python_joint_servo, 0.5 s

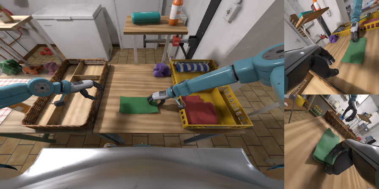R joints 95 29 -140 96 19 8 55, 417 -85 19, 2 13 -99, 15 98 13, 42, tips 15 18 124, 21 74 126, 5 76 125. L joints 67 79 -87 118 98 -24 -13, 408 247 134, -2 -30 -95, -76 62 -18, 26, tips 15 -27 125, 21 -67 126, 4 -67 126. Torso joints 339. Base. Head 0 57. Camera 126 0 582, 54 0 -84, 0 -100 0
right.servo_j([1.659, 0.514, -2.441, 1.675, 0.323, 0.148, 0.964])
right.gripper.move(0.042)
right.move_thumb(0.015, 0.018, 0.124)
right.move_index(0.021, 0.074, 0.126)
right.move_middle(0.005, 0.076, 0.125)
left.servo_j([1.171, 1.384, -1.522, 2.053, 1.713, -0.418, -0.235])
left.gripper.move(0.026)
left.move_thumb(0.015, -0.027, 0.125)
left.move_index(0.021, -0.067, 0.126)
left.move_middle(0.004, -0.067, 0.126)
torso.move(0.339)
base.move(0.000, 0.000, 0.000)
head.move(0.001, 1.000)

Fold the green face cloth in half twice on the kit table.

right.servo_j([1.628, 0.526, -2.412, 1.659, 0.318, 0.163, 0.949])
right.gripper.move(0.012)
right.move_thumb(0.016, 0.038, 0.121)
right.move_index(0.020, 0.060, 0.123)
right.move_middle(0.005, 0.067, 0.124)
left.servo_j([1.172, 1.382, -1.521, 2.052, 1.714, -0.420, -0.234])
left.move_thumb(0.015, -0.026, 0.125)
left.move_middle(0.004, -0.067, 0.125)
